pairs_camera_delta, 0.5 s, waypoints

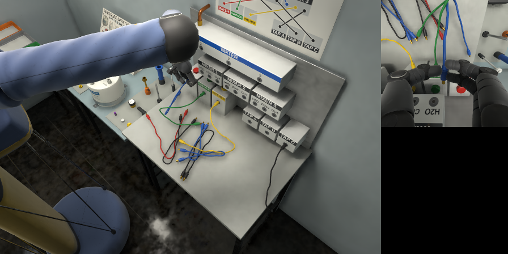R -18 -224 1369, 17 51 84, -66 -57 48, 6, tips 0 -16 159, 15 10 161, -15 15 160. Base. Camera 1961, -6 -60 -80

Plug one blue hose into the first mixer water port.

position x=+32 y=-11 z=-16 rotation rx=-0.2 ry=+0.5 rz=+1.0 grip=-6 thumb thumb_x=+0 thumb_y=+4 thumb_z=-2 index index_x=+0 index_y=-4 index_z=-2 middle middle_x=+0 middle_y=-4 middle_z=-2 | base forward=+0 left=+0 turn_left=+0.0
